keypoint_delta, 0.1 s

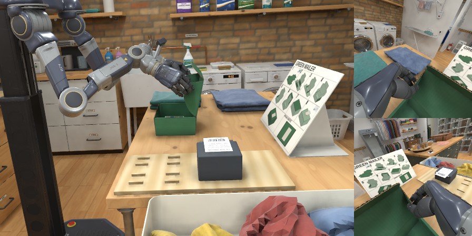R 36 229 1207, 64 67 37, 51 -1 -86, 0, tips 18 40 123, 18 58 127, 3 53 125, -12 46 120, -28 49 110. L 41 230 1425, 63 67 -40, -55 1 -84, 0, tips 19 -41 123, 21 -59 126, 4 -54 126, -12 -44 120, -27 -49 110. Base. Camera 1283, -1 28 96, 100 5 0

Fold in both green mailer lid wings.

R502503510499499503495500512t500524489i501476490m501494497r500500500l500501500 L501503489498499497494500489t500475488i499520492m501513494r500499500l500500500 B500500500
